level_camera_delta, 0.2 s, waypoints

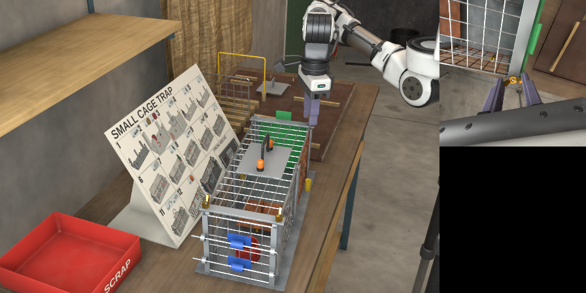R 215 550 1067, -1 100 0, -14 0 99, 31. Base. Camera 732, -1 51 86, 100 2 0

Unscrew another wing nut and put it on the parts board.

R502499501500473499469 B500499500
